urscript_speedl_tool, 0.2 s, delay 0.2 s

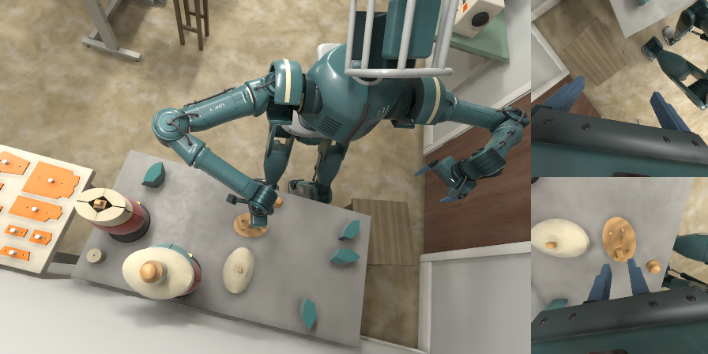R 102 919 201, 0 100 0, -2 0 100, 27. L 676 791 291, 0 100 0, -62 0 79, 106. Base. Camera 1835, 14 93 34, 99 -15 0

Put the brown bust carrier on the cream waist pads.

speedl(in_tool([-0.004, 0.002, 0.057, -0.02, 0.00, 0.00]), a=5) # right
rq_move(134) # right
speedl(in_tool([0.000, 0.000, 0.000, 0.00, 0.00, 0.00]), a=5) # left
rq_move(9) # left
set_base([0.000, 0.000, 0.00])
